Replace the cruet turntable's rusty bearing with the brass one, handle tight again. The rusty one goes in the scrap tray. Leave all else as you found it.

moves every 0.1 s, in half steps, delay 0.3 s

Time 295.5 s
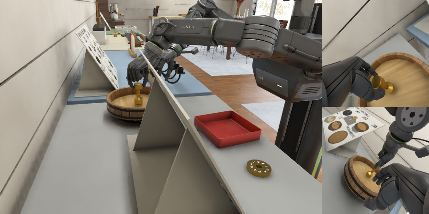C524 R500565468479594474442467426044t513511605i518567606m504567605r489568602l477570592e552505561 L480564441500600500588500547020t512483604i513439606m506462553r492465548l482465543e563519408

Li500499500m500500505r500500504
Lr500500503l500501503
Lm500501503r500500502
L504498500l501501502
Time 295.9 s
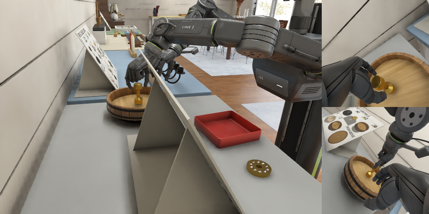C524 R500565468479594474442467426044t513511605i518567606m504567605r489568602l477570592e552505561 L479564441500600500588500547029t512489604i513432605m506462559r492467553l482466547e563519408

L504498500500502500500r500500501e500496504
L504498500500514502500l500500501
L504498500500528502500
L502498500500546500500
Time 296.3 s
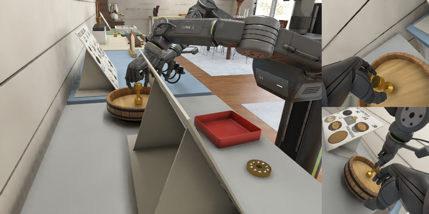C524 R500565468479594474442467426044t513511605i518567606m504567605r489568602l477570592e552505561 L480564441500600500588500547028t512489604i513432605m506463562r492467555l482468549e563518408

L502498498500562500500
L502498498500574500500e510518452
L502498498500584500500
L502498496502588500500
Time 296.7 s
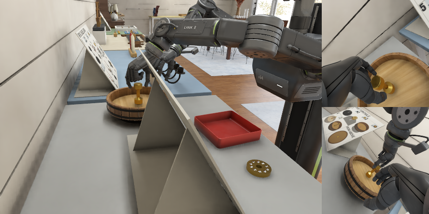C524 R500565468479594474442467426044t513511605i518567606m504567605r489568602l477570592e552505561 L480564441500600500596500527028t512489604i513432605m506463562r492467555l482467550e565519403

L502498496502590502500
L502500496502586502500
L502500498502582502500
L502500500502570502500
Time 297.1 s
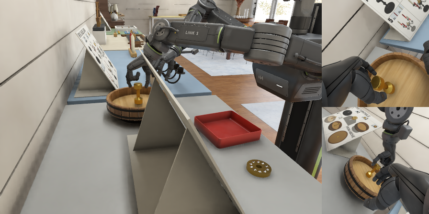C524 R500565467479594474442467426044t513511605i518567606m504567605r489568602l477570592e552505561 L480564441500600500596500473028t512489604i513432605m506463562r492467555l482467550e566524395

L502500500502558502500
L502500500500538502500
L502500500500520500500
hold
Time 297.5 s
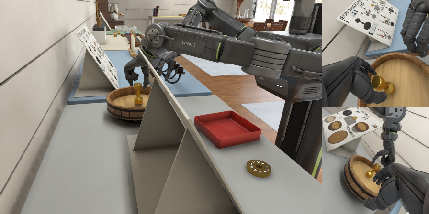C524 R500565467479594474442467426044t513511605i518567606m504567605r489568602l477570592e552505561 L480564441500600501581501441028t512489604i513432605m506463562r492467555l482467550e564530395

hold
hold
hold
Lt501495500i500505500
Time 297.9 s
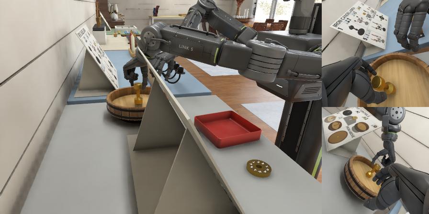C524 R500565467479594474442467426044t513511605i518567606m504567605r489568602l477570592e552505561 L480564441500600501575501434028t512489604i513432605m506463562r492467555l482467550e564531396

hold
Lt500495500i500505500
Lt500496500i500504500
Lt500496500i500504500
Li500504500
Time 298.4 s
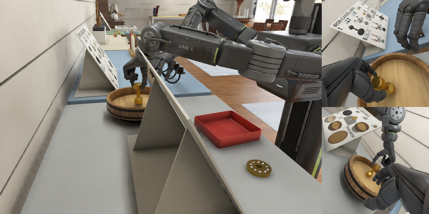C524 R500565467479594474442467426044t513511605i518567606m504567605r489568602l477570592e552505561 L480564441500600501575501434022t513485604i513437605m506463562r492467555l482467550e564531396

Lt500501500i500504500
Li500504500
Li500502500
Lt500493499i500505499
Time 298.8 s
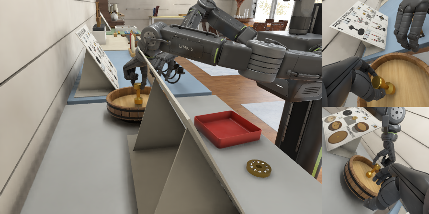C524 R500565467479594474442467426044t513511605i518567606m504567605r489568602l477570592e552505561 L480564441500600501575501434018t513483604i513442605m506463562r492467555l482467550e564531396

Lt501486497i502511497m500500497r500500498l501499498
Lt500489498i501508498
L504498498500494500500t500490498i501509498r500500497e502492500
L504498498500480500500m500500497l500500498
L504496498500462500500t501489498i501510497r500500498
L502496498500446500500i501511497m500500497r500500498l500500498
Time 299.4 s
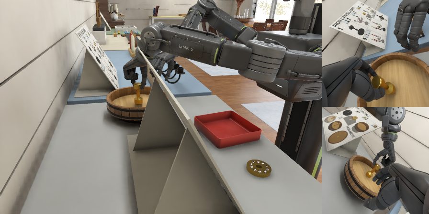C524 R500565467479594474442467426044t513511605i518567606m504567605r489568602l477570592e552505561 L480564441500600501576501435015t513481604i513443605m506463559r492466553l483467548e564531396

L502496498500432500500m500500497r500500498l500500498
L504496498500420500500t502489498r500500498
L504496498500414502500t502487497i502513496m500500498r500500498l500499498e502454520
L504496500500410502500t502485497i502515496m500499498r500499498
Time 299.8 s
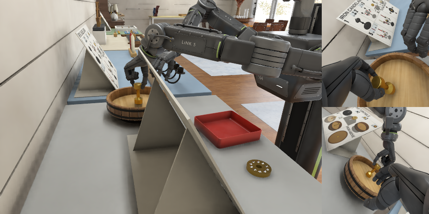C524 R500565468479594474442467426044t513511605i518567606m504567605r489568602l477570592e552505561 L480564441500600500590500457015t512481604i513443605m506463555r492467551l482467545e565527394

L504498500500412502500t502484496i503517495
L504498500500416500500t502484496l500499499
L502498500500424500500i502518494r500499499
L502498500500434500500
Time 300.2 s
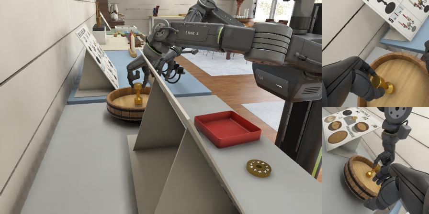C524 R500565468479594474442467426044t513511605i518567606m504567605r489568602l477570592e552505561 L480564441500600500600500504014t512480604i513443605m506462553r492466548l482466544e566520398

L504496500498452502500e490492546
L506494498498472500500
L506492498500486500500
Li503517495r499499499
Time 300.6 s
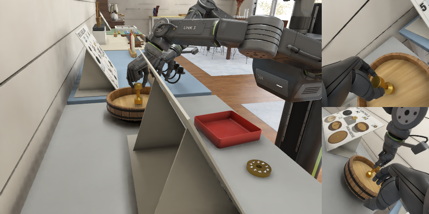C524 R500565468479594474442467426044t513511605i518567606m504567605r489568602l477570592e552505561 L479564441499600500591500542015t512480604i512443605m506462553r492465547l482465543e564518406

hold
hold
hold
hold
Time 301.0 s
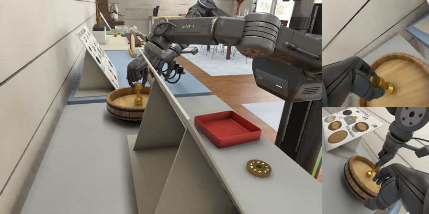C524 R500565468479594474442467426044t513511605i518567606m504567605r489568602l477570592e552505561 L479564441499600500588500547015t513480604i513443605m506462553r491464547l482465543e564517408

L504498498
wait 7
Lt501488497i502514496
Lt500496499i500505499
Lt500501500i500499500
Lt500501500i500499500
Lt500502500i500498500
Lt500502500i500498500
Lt500505500i500495500m500500501r500501501l500501501
Lt500507500i500493500m500501505r501502503l500500502
L502500500m500502506r500501505l500501503
